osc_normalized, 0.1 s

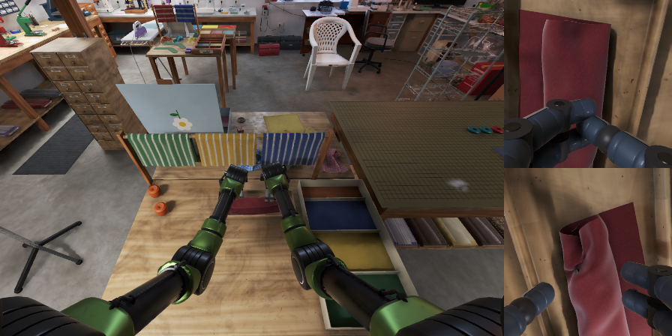R 667 -84 73, -7 1 -100, -99 7 7, 50, tips 0 -34 145, 12 33 146, -12 33 146. L 670 61 71, 0 0 -100, 100 3 0, 0, tips 0 0 142, 12 -2 145, -12 -3 145. Base. Head 0 48. Camera 114 0 881, 67 0 -74, 0 -100 0

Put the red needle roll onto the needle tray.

[-0.007, 0.012, -0.005, 0.000, 0.015, 0.001, 0.21, 0.000, 0.000, 0.000, 0.000, 0.000, 0.000, 0.000, 0.000, 0.000, -0.013, 0.000, -0.006, -0.003, 0.016, -0.004, 1.00, 0.000, 0.000, 0.000, 0.000, 0.000, 0.000, 0.000, 0.000, 0.000, 0.000, 0.000, 0.000, 0.000, 0.000]
